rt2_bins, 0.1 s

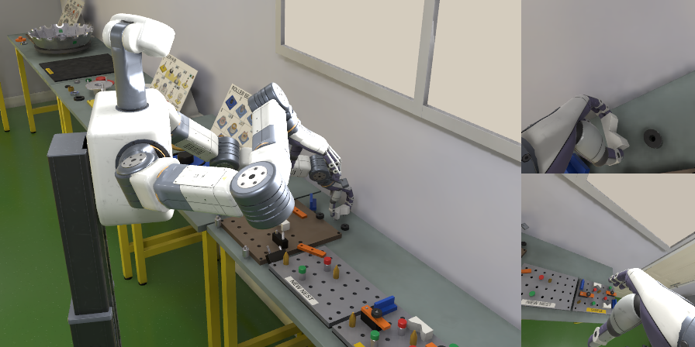R 461 -150 454, 0 0 -100, 100 0 0, 96, tips 15 -12 123, 21 106 124, 4 106 125, -13 107 122, -28 104 102. L 714 400 25, 2 1 -100, -84 -54 -2, 61, tips 15 -7 125, 23 -83 125, 7 -83 125, -10 -41 59, -22 -40 53. Base. Camera 133 -1459 1126, 14 88 -44, 99 -16 -1

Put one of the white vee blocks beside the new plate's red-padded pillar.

0 128 128 128 128 128 128 0 128 128 128 128 128 128 128 128 128 128 128 128 128 128 128 126 117 135 128 128 110 131 128 128 128 128 128 128 128 128 128 128 128 128 128 128 128 128 128 128
